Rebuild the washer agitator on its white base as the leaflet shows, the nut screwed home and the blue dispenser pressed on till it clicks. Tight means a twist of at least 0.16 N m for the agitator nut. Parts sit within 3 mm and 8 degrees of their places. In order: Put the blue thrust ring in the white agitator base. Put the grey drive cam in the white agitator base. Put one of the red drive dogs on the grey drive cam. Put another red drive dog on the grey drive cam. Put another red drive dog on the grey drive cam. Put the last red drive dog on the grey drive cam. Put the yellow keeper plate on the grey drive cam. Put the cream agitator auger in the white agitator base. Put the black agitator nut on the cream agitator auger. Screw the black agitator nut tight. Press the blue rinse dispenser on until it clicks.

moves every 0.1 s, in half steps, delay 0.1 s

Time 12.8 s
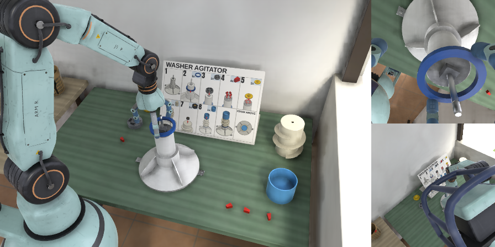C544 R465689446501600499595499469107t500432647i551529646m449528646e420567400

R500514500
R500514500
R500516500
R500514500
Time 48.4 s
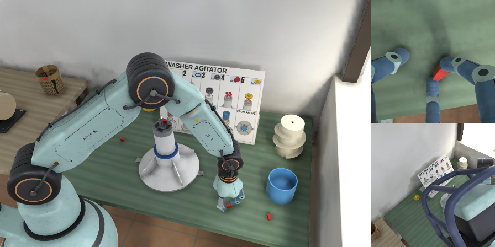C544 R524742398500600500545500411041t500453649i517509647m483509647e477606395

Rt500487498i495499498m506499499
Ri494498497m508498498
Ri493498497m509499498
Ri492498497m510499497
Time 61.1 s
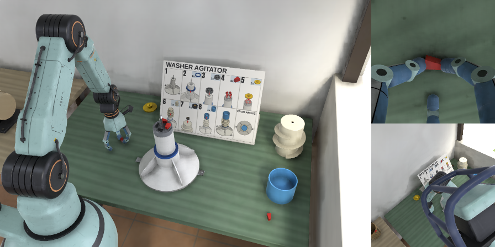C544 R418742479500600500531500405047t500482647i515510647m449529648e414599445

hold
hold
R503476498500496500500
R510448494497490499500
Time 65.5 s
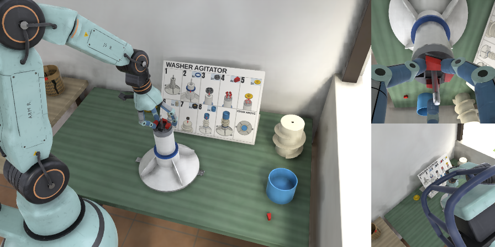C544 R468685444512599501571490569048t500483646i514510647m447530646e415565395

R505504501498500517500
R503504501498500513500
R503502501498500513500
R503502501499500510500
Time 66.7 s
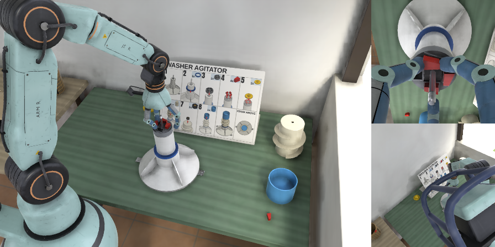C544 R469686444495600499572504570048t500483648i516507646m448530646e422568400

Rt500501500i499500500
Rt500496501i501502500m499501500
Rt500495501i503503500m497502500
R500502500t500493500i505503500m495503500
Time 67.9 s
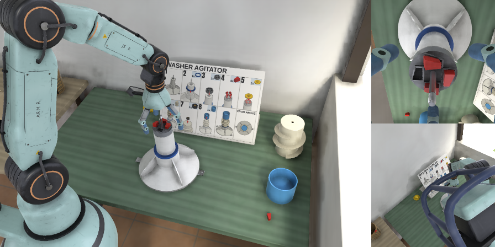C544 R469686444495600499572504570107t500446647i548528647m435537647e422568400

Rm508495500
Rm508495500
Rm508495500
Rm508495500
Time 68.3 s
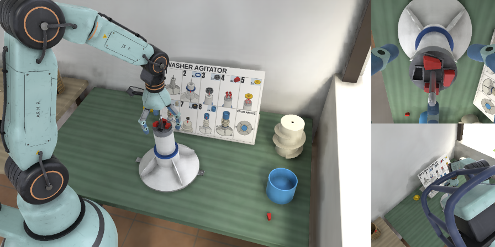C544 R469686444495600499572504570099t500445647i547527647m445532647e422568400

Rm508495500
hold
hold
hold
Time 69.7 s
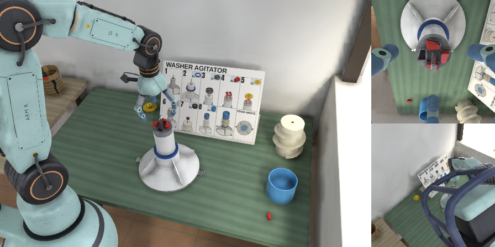C544 R469670444500600500572500569093t500445647i547527647m453527647e414564392

hold
R522500494500494500500t500503500i495497500m505497500
R548502486500486500500t500509500i490494500m510494500
R570506478500480500500t500509500i490494500m510494500
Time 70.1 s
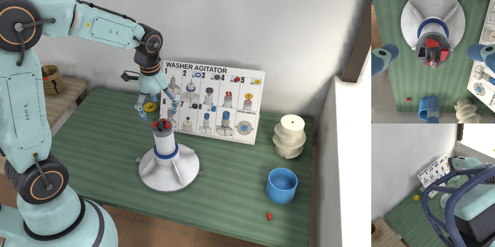C544 R472670443500600500569500572089t500447647i545526647m455526647e416565393

R587512470499474498500t500511500i490494500m510494500
R590518464499468498500t500512500i490494500m511494500
R587526459500466500500t500512500i490494500m511494500
R580534454502466499500t500512500i489494500m511494500
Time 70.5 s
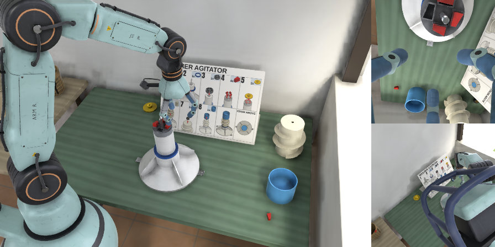C544 R490673436499600500553500585060t500461647i533519647m467519647e427569397

R572540449501464497500t500512500i490495500m505497500
R559544450499464498500t500505500i495498500m505497500
R548550451499466498500t500505500i496498500m504498500
R547554450499466498500t500504499i494496498m508496498
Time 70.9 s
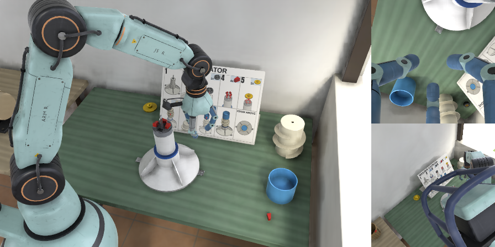C544 R505682425499600500528500596039t500473647i523514647m475514647e439573397

R549556446499464498500t500501500i499499500m501499500
R554558446499466498500t500501500m501500500
R556562445499468498500m498501501
R558564445501468497500
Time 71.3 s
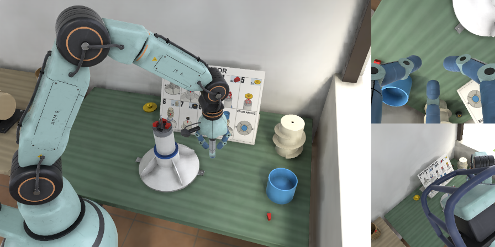C544 R516695413499600500502500600033t500475647i521512646m479512647e451580396

R560562444501470497500
R563560445499474498500
R562562443499474498500
R561562446499474498500
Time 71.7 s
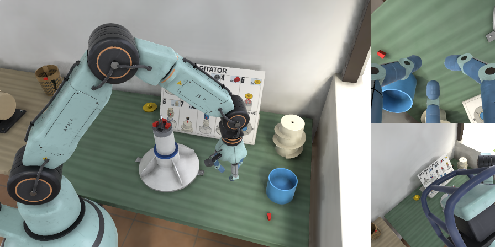C544 R529708400499600500480500598034t500475647i522513647m478513647e466591392

R561562446499474498500
R559560447499472498500
R559558447499472498500
R556556449501472497500
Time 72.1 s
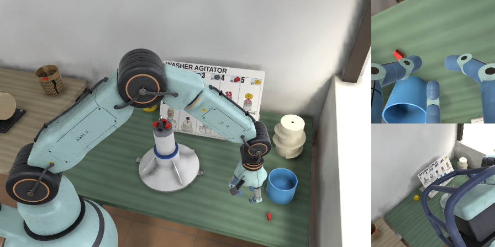C544 R543722388499600500460500592034t500475647i522513647m478513647e478605386

R550550455501474497500
R538538466499480498500
R524524481500488500500
R511512491500494500500
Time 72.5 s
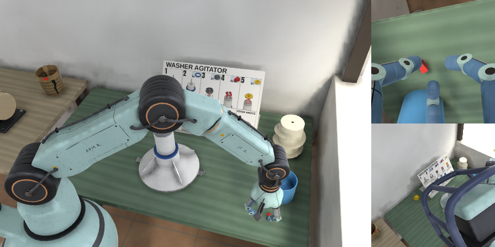C544 R552732379499600500445499583034t500475647i522513647m478513647e485616381

R503504498499498498500
R500500500
hold
R501502502
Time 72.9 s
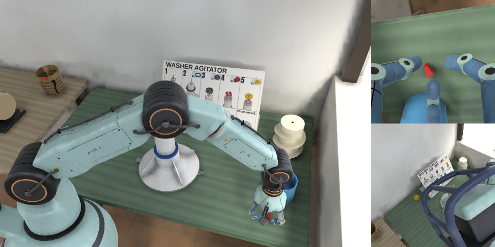C544 R553733378500600500443500582034t500475647i522513647m478513647e485616381

R505514513
R507526524
R507530524
R506528518
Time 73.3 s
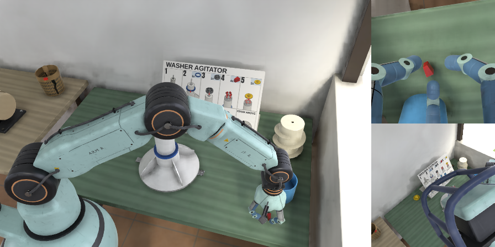C544 R554737382500600500443500582034t500475647i522513647m478513647e486620383

R503524510
R499520503
R500510500
hold
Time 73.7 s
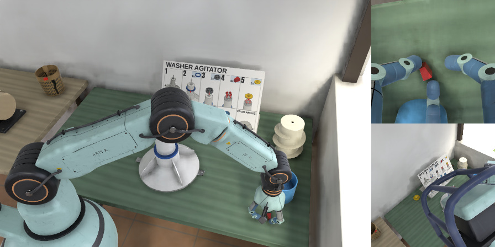C544 R555741384500600500443500582034t500475647i522513647m478513647e488623383

hold
Rt500507500i509505500m507496500
Ri513507503
Rt500506500i513508502
Rt500503500i513508501m503498499
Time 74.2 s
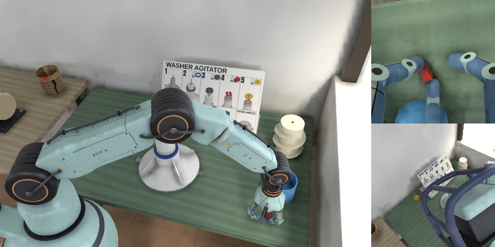C544 R555741383500600500443500582033t500481647i530517648m483510647e488623383

Rt500504499i511506499m504497498
Rt500505499i511506499m505495497
Rt500506499i511506499m506494497
Rt500506498i510506498m507492496
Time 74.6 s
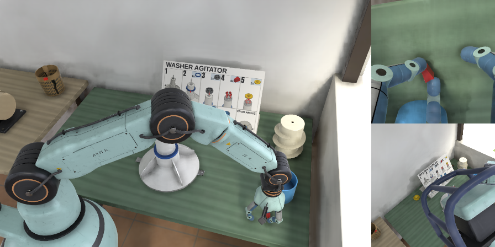C544 R555741383500600500443500582042t500482647i543525648m484510647e488623383

Rt500506497i507504499m507491496
Rt500506496m508490495
hold
hold
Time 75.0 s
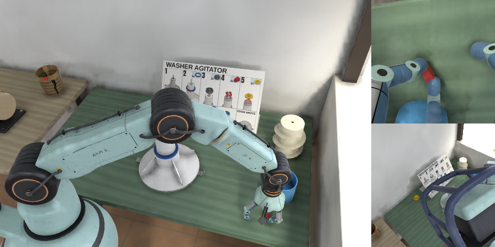C544 R555741383500600500443500582047t500483646i551530647m485510647e488623383

R494476501500504500500
R484450505501510502500
R463432512499524503500
R442422520499540505500
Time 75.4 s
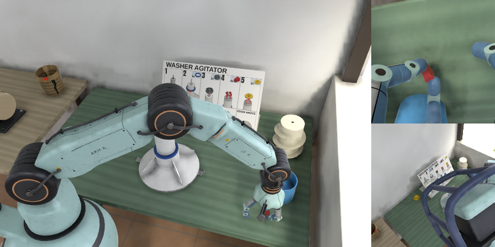C544 R552734384500600500448500586047t500482646i551530647m485510647e484615384

R431418524498548508500
R429418525498552508500
R431420529498554508500
R431422533499554510500
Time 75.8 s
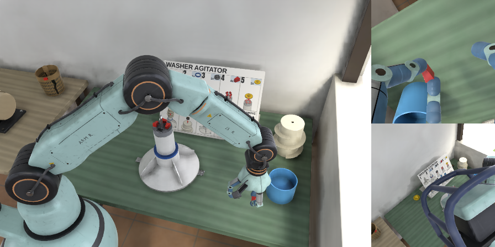C544 R537717390496600500483499598047t500482646i551530647m485510647e472596388

R431424536501552509500
R428426539502552508500
R427428545502550508500
R428432547503546510500
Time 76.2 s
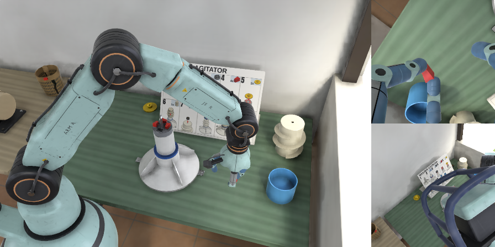C544 R522700398491600503522499598047t500482646i551530647m485510647e457583390

R430434550505546509500
R431436552504544507500
R430438555503540505500
R431438556504538507500
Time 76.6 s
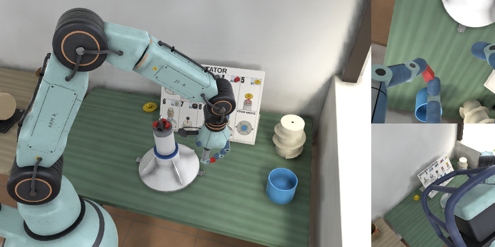C544 R507686409490599509553498585047t500482646i551530647m485510647e441573391

R430438559504538507500
R428442558504540507500
R424448560506546506500
R423454563506552506500
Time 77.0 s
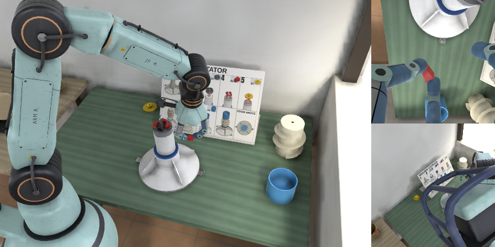C544 R491673422490598515576498565047t500482646i551530647m485510647e424566390

R429472560506556506500
R433492555508556507500
R440512551507548505500
R449530544506534503500
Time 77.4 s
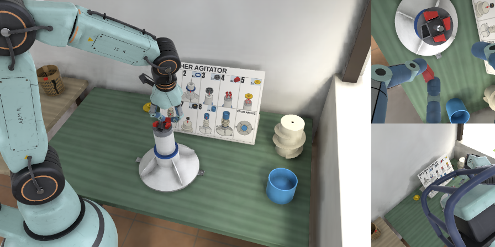C544 R476668435494597523596499529047t500482646i551530647m485510647e412563387

R469548527504518502500
R491556508
R498550501
R500540500
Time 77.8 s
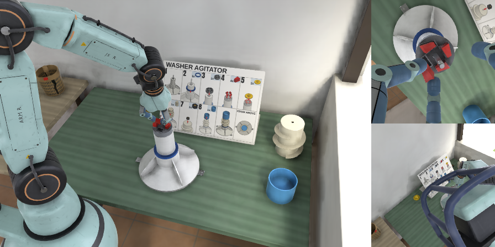C544 R470679440496597525598500517047t500482646i551530647m485510647e415564390

R500522500
hold
hold
R499502498502498496500
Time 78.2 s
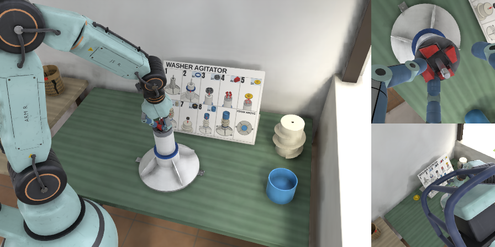C544 R470683440496597525598500517047t500482646i551530647m485510647e417564391

R499506498
R499506498501498497500
R500506500
R500504500
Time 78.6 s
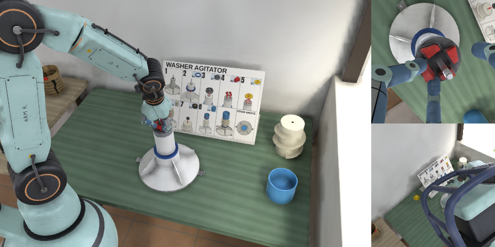C544 R470684440498597526598497519047t500482646i551530647m485510647e417564391

hold
R501502497
hold
R502500496
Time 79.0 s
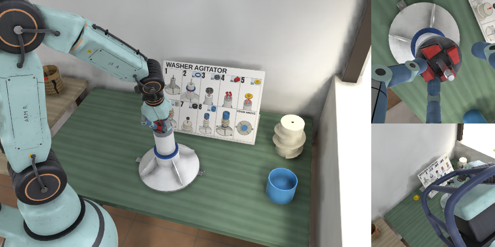C544 R470684439498597526598497519047t500482646i551530647m485510647e417564391

hold
R499500498497500499500
R500502500492500498500
R499502503485500497500
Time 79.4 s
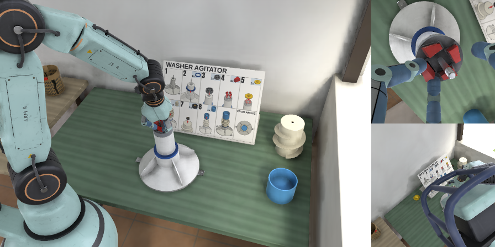C544 R470684439498597524598497519047t500482646i551530647m486510647e417564391

R499502505480500498500
R500504504478500499500t500501501m498498500
R500504504480500498500t500502501m498497500
R500502504485500497500m497496500
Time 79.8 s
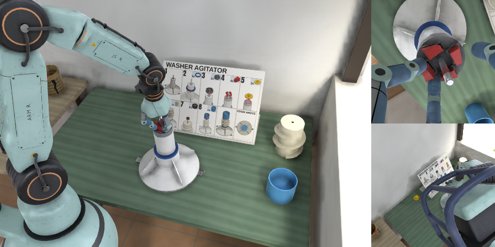C544 R470685440500599510598499519048t500481647i551530647m485510647e418566394

R499502503487500498500t500505500m498495500
R499504503487500498500t500506498m499494500
R501504502490500499500t500507496m501494499
R500504500493500500500
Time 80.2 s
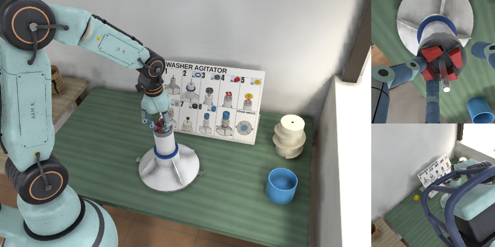C544 R470686440501600500598499519049t500482648i551530647m483509648e420567397

R500502500493500500500
Rt500500499m503499499
R500502500m505499498
Rm507498497
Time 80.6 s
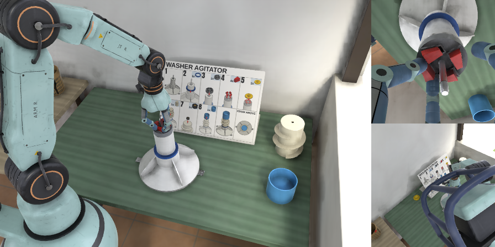C544 R470686440501600496598499519049t500482647i551530647m483510648e420567398

Rt500502500m507496496
Rm505496497
Rt500501500m501499500
Rt500499500i501501500m498500501
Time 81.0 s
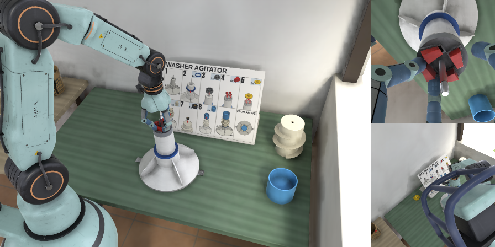C544 R470686440501600496598500519048t500481647i551530647m486510646e420567398

Rt500497499i503502500m496502500
Rt500494499i505503500m494502500
Rt500475500i514508500m474514499
Rt500468501i517510500m470516500
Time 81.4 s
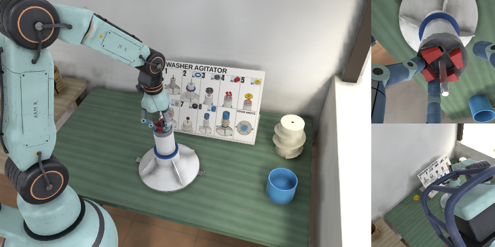C544 R470686440501600496598500519057t500477646i555532647m481512647e420567398

Rt500473500i513507499
Ri503502499m487506499
Ri496498499
Ri493496500
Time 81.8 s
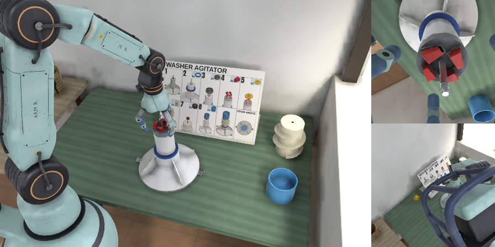C544 R470686440501600496598500519108t500446647i568540647m454527647e420567398

Ri493496500
Ri492495500
Ri492495500
Ri492495500
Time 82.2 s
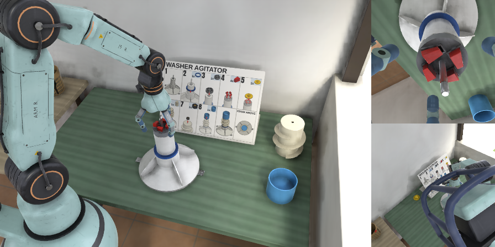C544 R470686440501600496598500519102t500446647i559534647m453527646e420567398

Ri492495500
Ri492495500
Ri494496500
Ri496498500
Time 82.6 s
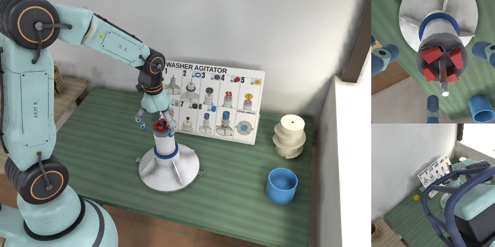C544 R470686440501600496598500519095t500446647i550529647m453527646e420567398

hold
R500498500
R500484500
R500466500
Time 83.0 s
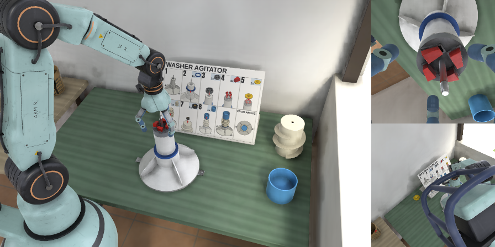C544 R470684440501600496598500519093t500446647i547527647m453527646e419567397

R500446500503500501500
R500434500505500501500
R500444500505500501500
R500462500
